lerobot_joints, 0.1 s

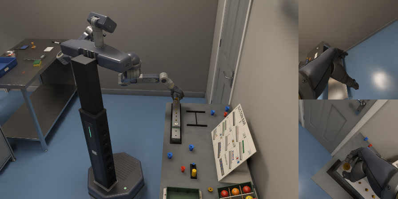R joints -50 50 100 103 -42 -54 -11, 462 -343 933, 0 0 -100, 69 -72 0, 33, tips 14 23 124, 24 71 125, 6 71 125, -10 40 66, -21 40 59. L joints 85 76 -60 109 56 -98 44, 426 451 1184, 0 -1 -100, -82 -57 0, 96, tips 15 12 123, 21 -106 124, 4 -106 125, -13 -107 122, -28 -104 102. Torso joints 690. Base. Camera -975 -1103 2023, 67 48 -56, 57 -82 -2
{"right_j1.pos": -50.5, "right_j2.pos": 50.5, "right_j3.pos": 99.7, "right_j4.pos": 102.9, "right_j5.pos": -42.4, "right_j6.pos": -54.5, "right_j7.pos": -11.3, "right_grip.pos": 34, "right_thumb_x.pos": 14.5, "right_thumb_y.pos": 22.7, "right_thumb_z.pos": 124.2, "right_index_x.pos": 23.9, "right_index_y.pos": 70.5, "right_index_z.pos": 125.4, "right_middle_x.pos": 6.1, "right_middle_y.pos": 71.1, "right_middle_z.pos": 124.9, "right_ring_x.pos": -9.8, "right_ring_y.pos": 40.2, "right_ring_z.pos": 66.1, "right_little_x.pos": -21.1, "right_little_y.pos": 39.5, "right_little_z.pos": 59.2, "left_j1.pos": 84.5, "left_j2.pos": 76.1, "left_j3.pos": -59.7, "left_j4.pos": 108.9, "left_j5.pos": 56.1, "left_j6.pos": -97.6, "left_j7.pos": 43.5, "left_grip.pos": 100, "left_thumb_x.pos": 15.1, "left_thumb_y.pos": 12.0, "left_thumb_z.pos": 123.1, "left_index_x.pos": 21.1, "left_index_y.pos": -105.7, "left_index_z.pos": 124.2, "left_middle_x.pos": 4.0, "left_middle_y.pos": -106.2, "left_middle_z.pos": 125.3, "left_ring_x.pos": -12.5, "left_ring_y.pos": -106.9, "left_ring_z.pos": 121.5, "left_little_x.pos": -28.1, "left_little_y.pos": -104.4, "left_little_z.pos": 102.2, "t1.pos": 690.5, "forward.pos": 0.0, "left.pos": 0.0, "turn_left.pos": 0.0}

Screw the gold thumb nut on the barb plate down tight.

{"right_j1.pos": -49.9, "right_j2.pos": 47.9, "right_j3.pos": 98.8, "right_j4.pos": 103.6, "right_j5.pos": -36.0, "right_j6.pos": -57.3, "right_j7.pos": -18.6, "right_grip.pos": 35, "right_thumb_x.pos": 14.6, "right_thumb_y.pos": 22.8, "right_thumb_z.pos": 124.2, "right_index_x.pos": 23.9, "right_index_y.pos": 70.5, "right_index_z.pos": 125.5, "right_middle_x.pos": 6.1, "right_middle_y.pos": 71.5, "right_middle_z.pos": 124.6, "right_ring_x.pos": -9.8, "right_ring_y.pos": 40.3, "right_ring_z.pos": 65.6, "right_little_x.pos": -21.8, "right_little_y.pos": 39.6, "right_little_z.pos": 58.8, "left_j1.pos": 84.6, "left_j2.pos": 76.0, "left_j3.pos": -59.8, "left_j4.pos": 108.7, "left_j5.pos": 56.0, "left_j6.pos": -97.4, "left_j7.pos": 43.4, "left_grip.pos": 100, "left_thumb_x.pos": 15.1, "left_thumb_y.pos": 12.0, "left_thumb_z.pos": 123.1, "left_index_x.pos": 21.1, "left_index_y.pos": -105.7, "left_index_z.pos": 124.2, "left_middle_x.pos": 4.0, "left_middle_y.pos": -106.2, "left_middle_z.pos": 125.3, "left_ring_x.pos": -12.5, "left_ring_y.pos": -106.9, "left_ring_z.pos": 121.5, "left_little_x.pos": -28.1, "left_little_y.pos": -104.4, "left_little_z.pos": 102.2, "t1.pos": 690.5, "forward.pos": 0.0, "left.pos": 0.1, "turn_left.pos": 0.0}
